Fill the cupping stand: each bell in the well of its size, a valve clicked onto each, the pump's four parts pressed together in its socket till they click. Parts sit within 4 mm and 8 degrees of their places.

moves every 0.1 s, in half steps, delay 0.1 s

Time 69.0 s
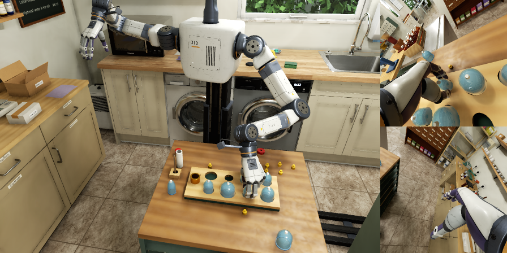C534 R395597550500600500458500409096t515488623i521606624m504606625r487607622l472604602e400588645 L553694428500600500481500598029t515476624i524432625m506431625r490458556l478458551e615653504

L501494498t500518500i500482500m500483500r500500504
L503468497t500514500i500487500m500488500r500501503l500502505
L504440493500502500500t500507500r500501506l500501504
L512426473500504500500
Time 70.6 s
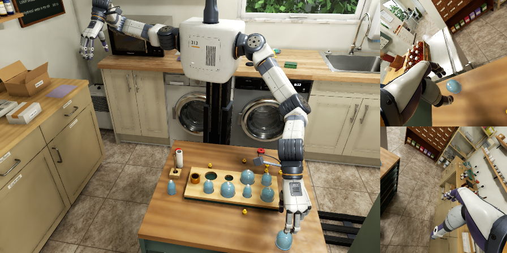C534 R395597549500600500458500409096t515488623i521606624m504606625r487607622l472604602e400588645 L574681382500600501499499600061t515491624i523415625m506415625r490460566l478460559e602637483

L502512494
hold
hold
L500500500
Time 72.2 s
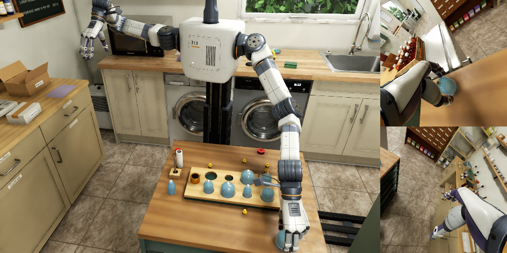C534 R395597550500600500458500409096t515488623i521606624m504606625r487607622l472604602e400588645 L575697380500600500500500600055t515489625i523418625m506418626r490460566l478460559e598640484

L500502500t500489500i500512500m500512500
Lt500501500i501500500m500501500
Lt501489498i500504499m500505498r500500498
Lt502476494i499509498m500510496r500500497l501500498
Lt503468491i498514497m499515495r500500497
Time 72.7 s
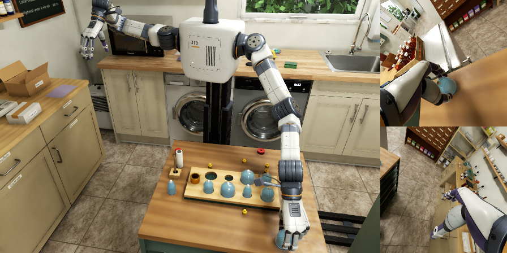C534 R395597550500600500458500409096t515488623i521606624m504606625r487607622l472604602e400588645 L575697380500600500500500600043t515483624i524425625m506425625r490460565l478460559e598640484

L500496500t502470492i498514497r500500497l501500497
L495468506t502469491i498517496m500518494r500500497
L488440518r500500497l500500498e535492508
L469434544500496500500r500500497l500500498e547500518
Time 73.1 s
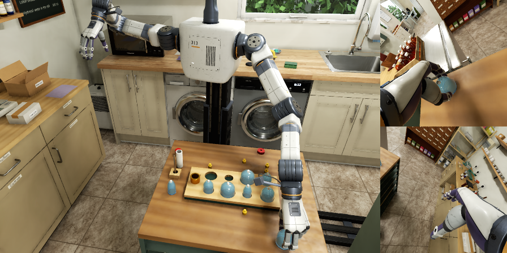C534 R395598549500600500458500409096t515488623i521606624m504606625r487607622l472604602e400588645 L574693381500600500500500600041t516482624i524426625m506425625r490460561l479460556e601640485

L449446572500490500500
L436462587500488500500m499517495r500499497l500499498
L430470590500488500500
L429476592502488501500
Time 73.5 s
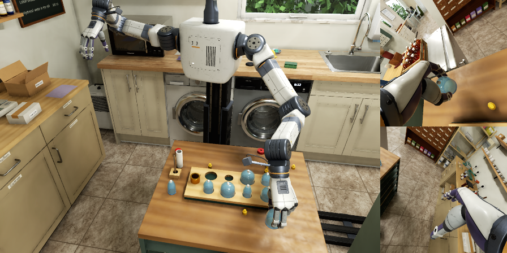C534 R395597550500600500458500409096t515488623i521606624m504606625r487607622l472604602e400588644 L564683396500600499493501600041t516482624i524426625m506425625r490460558l479460553e608644491

L429478592503488500500r499499498l500499498
L431478593503488500500
L429476592503488500500
L430476590502488501500r500498499e473520504
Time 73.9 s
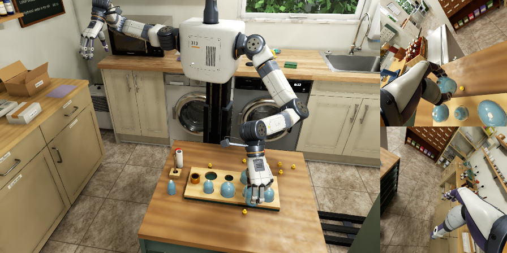C534 R395597550500600500458500409096t515488623i521606624m504606625r487607622l472604602e400588644 L549678415500600499484501599041t516482624i524426625m506425625r490459556l478458551e607649494

L429478592502488501500e465520502
L432478592501488498500e456522500
L428478593501488498500e444524498
L429480592503488500500
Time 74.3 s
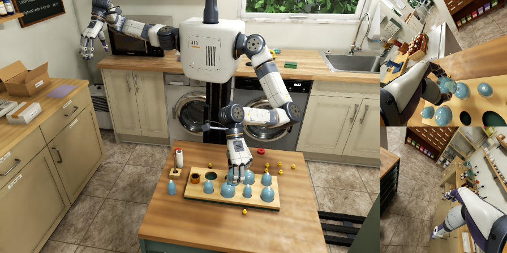C534 R395597550500600500458500409096t515488623i521606624m504606625r487607622l472604602e400588645 L535673434500600499476501597041t516482624i524426625m506425625r490457556l478458551e599653494

L430492590503486500500
L440528575501488498500
L454566555500488500500
L476582532
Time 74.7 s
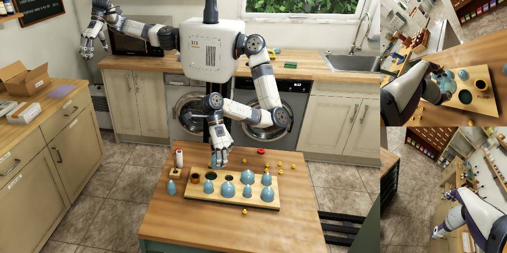C534 R395598550500600500458500409096t515488623i521606624m504606625r487607622l472604602e400588645 L522675452500600500467500594041t516482624i524426625m506425625r490457556l478458551e588660498

L491576514502496501500e502520525
L499548502
hold
L498502499500500500500
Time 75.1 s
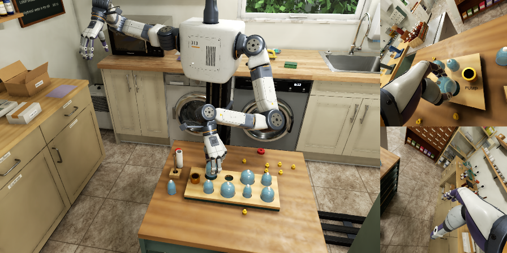C534 R396597550500600500458500409096t515488623i521606624m504606625r487607622l472604602e400588645 L520688454499600500464500593041t516482624i524426625m506425625r490457556l478458551e588663502

L500498500
L500500500
L500504500
L499508502
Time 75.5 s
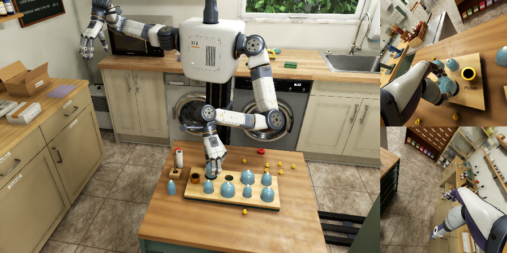C534 R395597550500600500458500409096t515488623i521606624m504606625r487607622l472604602e400588645 L520688454500600500464500593041t516482624i524426625m506425625r490457556l478458551e588663502

L497510503
L497512503
L499512502
L500512500
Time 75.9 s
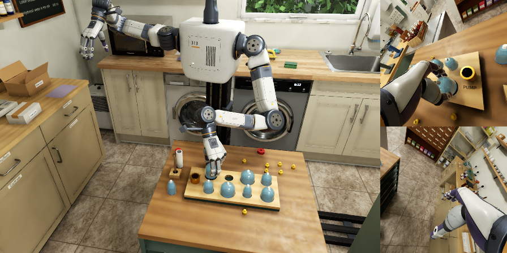C534 R395597550500600500458500409096t515488623i521606624m504606625r487607622l472604602e400588645 L520691455500600500464500593041t516482624i524426625m506425625r490457556l478458551e588664503

L500512500
L500512500
L500512500
L500512500
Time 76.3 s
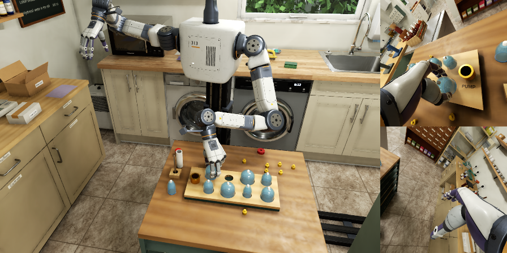C534 R395597550500600500458500409096t515488623i521606624m504606625r487607622l472604602e400588645 L520693455500600500464499593041t516482624i524426625m506425625r490457556l478458551e588664504

L500508500
hold
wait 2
Lt501470492i498515497m500516495
Lt500485497i499507499m500508498
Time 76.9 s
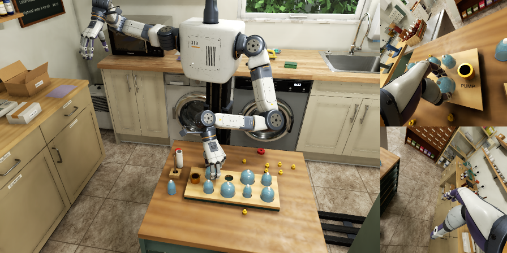C534 R395597550500600500458500409096t515488623i521606624m504606625r487607622l472604602e400588645 L520694455500600500464500593041t515482624i524426625m506425625r490457556l478458551e588664504

L500498500t500501500i500499500m500500501
Lt500502500i500498500m500498500
L500498500t501504500i500496500m500496500
Lt500508500i500491500m500491499r500502502l500501502
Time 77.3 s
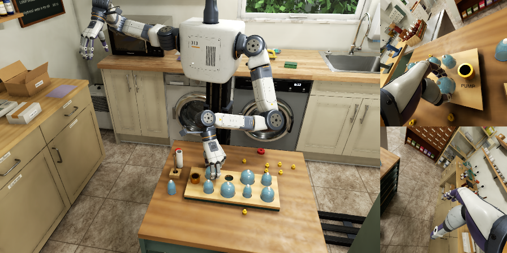C534 R395597550500600500458500409096t515488623i521606624m504606625r487607622l472604602e400588645 L520694455500600500464500593046t515485624i524424625m506423626r490457556l478458551e588664504

L498494499t500506500i500493500r500501504l500501503
L493470496500502500500t500503500i500496500m500497500r500503505l501503504
L485446493500508500500r500501506l501501505
L473448488500520500500t500499500
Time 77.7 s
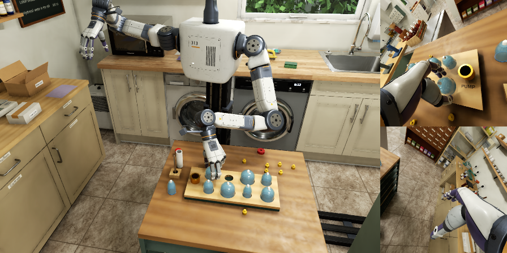C534 R395597550500600500458500409096t515488623i521606624m504606625r487607622l472604602e400588645 L519690454499600500465500594059t515490624i524417625m506416625r490460560l478461555e587663502

L465466486500530500500r500500504l500500503
L459480484500536500500e493478474
L456486481500538500500r500500502l500500502
L454492480500538500500
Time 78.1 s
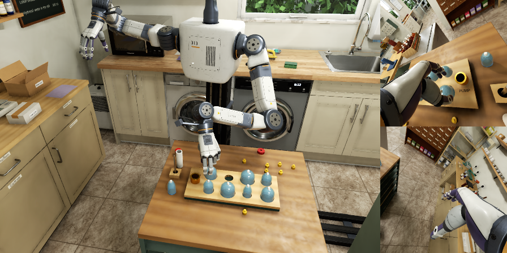C534 R395597550500600500458500409096t515488623i521606624m504606625r487607622l472604602e400588645 L511683451500600500487500599058t515490624i524417625m506417626r490460565l478461559e585659496

L451496480500538500500r500500501
L451496480500536500500
L453496482500536500500
L454496480499538502500
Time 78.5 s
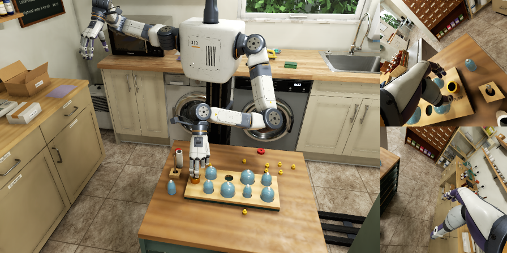C534 R395597550500600500458500409096t515488623i521606624m504606625r487607622l472604602e400588645 L501682447501600501514499599058t515490624i524417625m506417626r490460566l478461560e582656493

L453496479499538502500
L454496480499538502500
L454496480500536500500
L453498482500536500500
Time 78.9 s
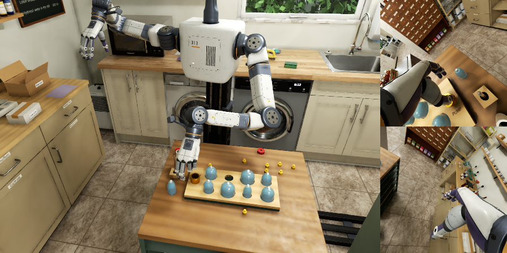C534 R395597550500600500458500409096t515488623i521606624m504606625r487607622l472604602e400588645 L491681443501600500540500592058t515490624i524417625m506417626r490460566l478461560e578653489

L451500480500536503500
L456508481500532503500
L462516484500524500500e479486488
L478512489500512500500
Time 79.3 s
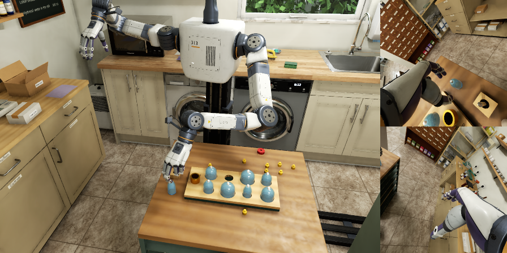C534 R395597550500600500458500409096t515488623i521606624m504606625r487607622l472604602e400588645 L482682439500600500561499579058t515490624i524417625m506417626r490460566l478461560e573649486

hold
L500500500
hold
hold
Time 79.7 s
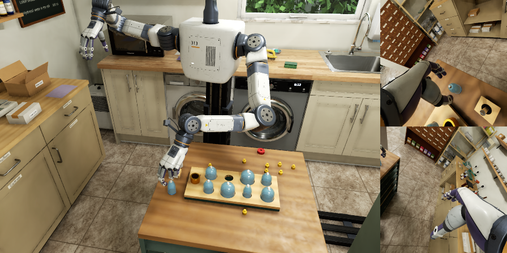C534 R395597550500600500458500409096t515488623i521606624m504606625r487607622l472604602e400588645 L480683438500600500564500577058t515490624i524417625m506417626r490460566l478461560e572649486

hold
L500530500t500495500i500505500m500505500
L500560500
L499570502t500495500i500505500m500505500
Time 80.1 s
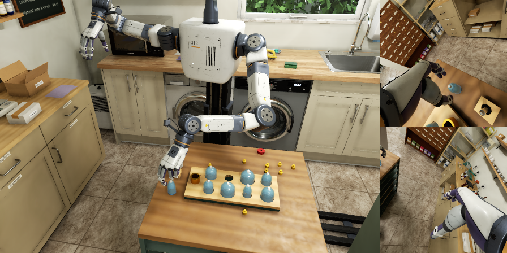C534 R395597550500600500458500409096t515488623i521606624m504606625r487607622l472604602e400588645 L480687438500600500564499577053t515487624i524419625m506419626r490460566l478461560e572651487

L499558502t500498500i499501500
L500534500t500488498i499506499m500506498r500500498l501500498
L502514501t500496500i500503500m500503499r500500499l501500500
Lt501487498i500508499m500507498r500500498l500500498
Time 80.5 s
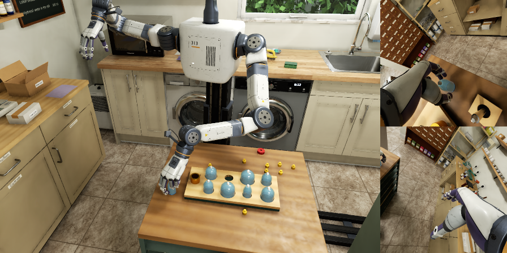C534 R395597550500600500458500409096t515488623i521606624m504606625r487607622l472604602e400588645 L480697438500600500564500577039t515479624i523425625m506425625r490460565l479461559e572653489

Lt500505501i500498501m500498501r500500501l500500501
Lt499498500i500504500m500503501
L500502497t499492501i500511500m500510501
Li500512500
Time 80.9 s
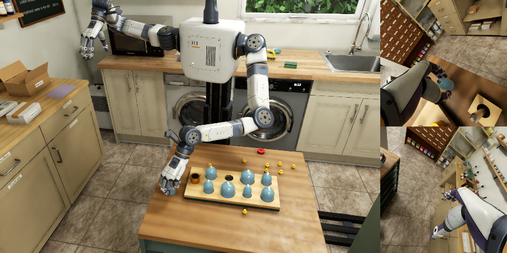C534 R395597550500600500458500409096t515488623i521606624m504606625r487607622l472604602e400588645 L480697439500600500564500577034t515477624i524428625m506428625r490460566l479461559e572653489

L498502499t500498499i500501499m500501499
Lt502484495i499504498m500503497r500500498l500500498
Lt503473490i498510496m499509495r500500497
Lt503471489i498513496m499512495r500500497l501500497
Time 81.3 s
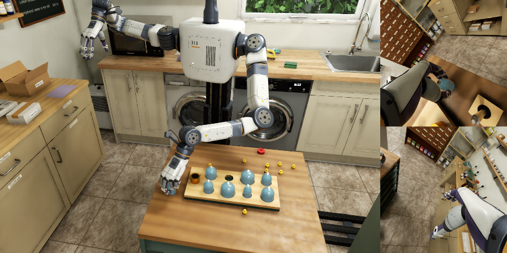C534 R395597550500600500458500409096t515488623i521606624m504606625r487607622l472604602e400588645 L480698438500600500563500577027t515473624i524431625m506431625r490460565l479461558e572653489

Lt503471490i498517496m499515495r500500497
L500496500t503473490i498517495m500515495r500500497l501499498
L503472500t502480494i498514497m500511497r500500497l500500498
L507442501t502480494i498512497m500509497r500500497l500500498
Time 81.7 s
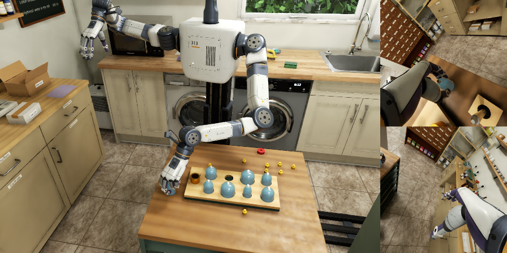C534 R395597550500600500458500409096t515488623i521606624m504606625r487607622l472604602e400588645 L480697438500600500564500577026t515473624i524432625m506432625r490460561l479460556e572653489

L526424506499502502500l500500498
L549422512500506500500r500499497l500499498
L577442517500508500500t502478493m500510496l500499498e580480491
L594464518500508500500t502475492i498514496m500511496l500499498
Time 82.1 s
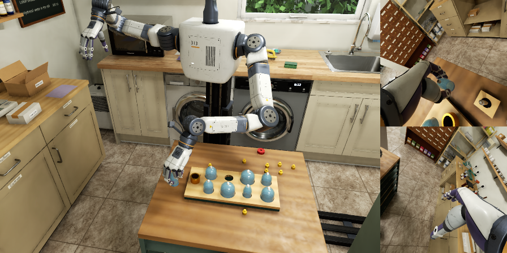C534 R395598550500600500458500409096t515488623i521606624m504606625r487607622l472604602e400588645 L487682440500600500565500576026t515473624i524431626m506432625r490460558l479460553e582649486

L603484520500508500500t503473490i498516495m500513495r499499499
L603488523503508500500t503471490l500499499
L603490523503508500500r500498499
L601490522501508498500t503471489i498516495m500513495
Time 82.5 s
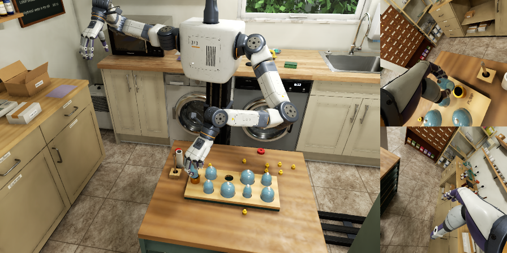C534 R396597550500600500458500409096t515488623i521606624m504606625r487607622l472604602e400588645 L508678444500600500570501572026t515473624i524432625m506433625r490459556l478458551e604646490

L601492522500508500500
L601496522500508500500
L594518521500508500500
L581540518501508498500t501479493i499513496m500510496
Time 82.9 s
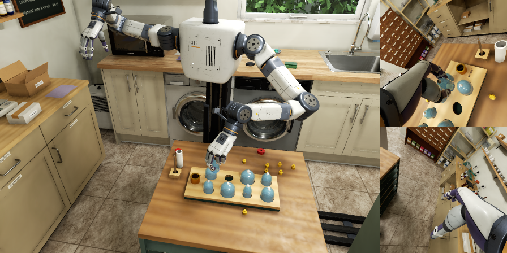C534 R395597550500600500458500409096t515488623i521606624m504606625r487607622l472604602e400588645 L529677449500600499574501568025t515472624i524432625m506432625r490457556l478458551e625637498

L552558512503506500500t501481494i499512497m500509497
L523560504
L506542499t502480494i498511497
hold
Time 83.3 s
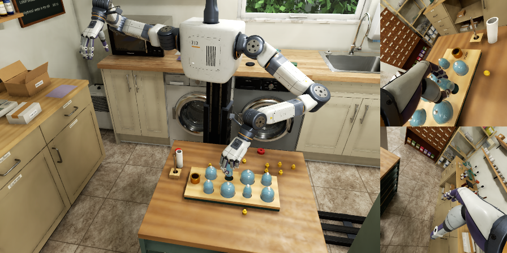C534 R396597550500600500458500409096t515488623i521606624m504606625r487607622l472604602e400588645 L538688451500600500576500565026t515473624i524432625m506432625r490457556l478458551e631636503

hold
hold
L502500501
L500504503
